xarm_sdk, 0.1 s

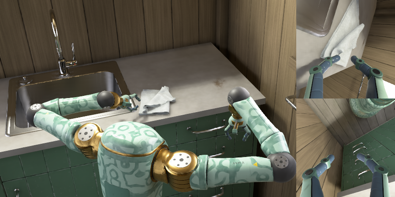R 322 -233 994, 10 3 -99, -26 96 0, 36, tips 0 -24 97, 0 23 97. L 412 218 963, 83 -26 -50, 47 -15 87, 16, tips 0 13 96, 0 -14 96. Camera -764 -604 1856, 71 47 -52, 51 -86 -7
right.set_servo_cartesian([322.2, -233.4, 993.9, -179.9, 5.9, -164.8])
right.set_gripper_position(367)
right.move_thumb(0.0, -23.7, 96.7)
right.move_index(0.0, 23.1, 96.6)
left.set_servo_cartesian([411.8, 218.2, 963.4, 119.8, -0.1, 72.7])
left.set_gripper_position(166)
left.move_thumb(0.0, 13.5, 96.5)
left.move_index(0.0, -13.7, 96.4)

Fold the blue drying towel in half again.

right.set_servo_cartesian([322.4, -233.4, 993.7, -180.0, 5.9, -164.8])
right.set_gripper_position(370)
right.move_thumb(0.0, -23.2, 96.1)
right.move_index(0.0, 23.4, 96.1)
left.set_servo_cartesian([414.8, 216.6, 981.6, 120.3, -3.5, 69.7])
left.move_thumb(0.0, 13.7, 96.5)
left.move_index(0.0, -14.7, 96.5)
